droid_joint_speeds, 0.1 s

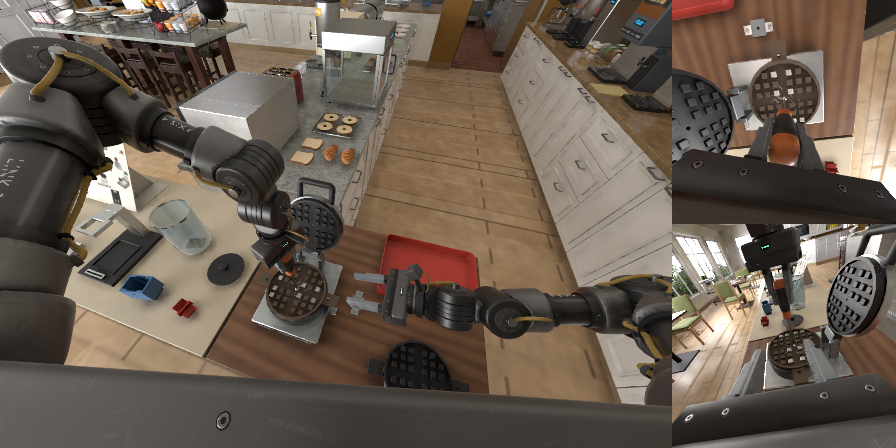R joints 52 49 -105 133 10 -15 -136, 343 -32 1097, 24 93 -28, 97 -26 0, 54. L joints 104 20 -116 128 -64 -2 -111, 400 145 1101, 0 -3 -100, -82 58 -1, 29. Torso joints 922. Base. Camera 126 4 1612, 62 4 -78, 6 -100 0

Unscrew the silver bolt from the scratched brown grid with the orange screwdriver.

[0.00, 0.01, 0.00, 0.00, 0.00, 0.01, 0.00, 0.51, -0.01, -0.01, 0.00, -0.01, 0.00, 0.00, 0.00, 1.00, 0.000, 0.000, 0.000, 0.00]
